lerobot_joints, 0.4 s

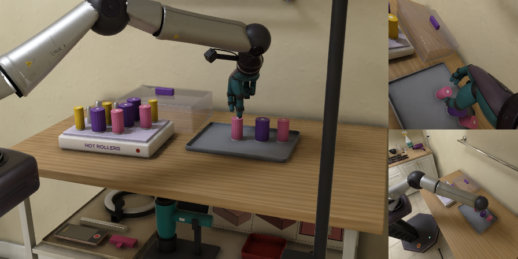R joints 41 62 -20 44 57 73 -90, 587 -420 88, 0 0 -100, 91 42 0, 41, tips 15 19 124, 24 75 125, 7 75 125, -10 40 66, -21 39 59. Torso joints 596. Base. Camera -653 -699 488, 90 29 -34, 30 -95 -2
{"j1.pos": 40.9, "j2.pos": 61.7, "j3.pos": -20.2, "j4.pos": 43.9, "j5.pos": 56.6, "j6.pos": 73.3, "j7.pos": -90.4, "grip.pos": 43, "thumb_x.pos": 14.9, "thumb_y.pos": 18.6, "thumb_z.pos": 124.3, "index_x.pos": 23.9, "index_y.pos": 75.2, "index_z.pos": 125.1, "middle_x.pos": 6.7, "middle_y.pos": 74.8, "middle_z.pos": 125.2, "ring_x.pos": -9.7, "ring_y.pos": 40.3, "ring_z.pos": 65.9, "little_x.pos": -21.4, "little_y.pos": 38.7, "little_z.pos": 59.4, "t1.pos": 595.6, "forward.pos": 0.0, "left.pos": 0.0, "turn_left.pos": 0.0}

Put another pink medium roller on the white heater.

{"j1.pos": 41.4, "j2.pos": 63.5, "j3.pos": -19.5, "j4.pos": 44.3, "j5.pos": 56.9, "j6.pos": 71.7, "j7.pos": -92.1, "grip.pos": 43, "thumb_x.pos": 15.0, "thumb_y.pos": 18.4, "thumb_z.pos": 124.3, "index_x.pos": 23.9, "index_y.pos": 74.6, "index_z.pos": 125.1, "middle_x.pos": 6.6, "middle_y.pos": 74.9, "middle_z.pos": 125.1, "ring_x.pos": -9.7, "ring_y.pos": 40.3, "ring_z.pos": 65.8, "little_x.pos": -21.2, "little_y.pos": 38.6, "little_z.pos": 59.3, "t1.pos": 595.6, "forward.pos": -0.1, "left.pos": 0.1, "turn_left.pos": 0.0}
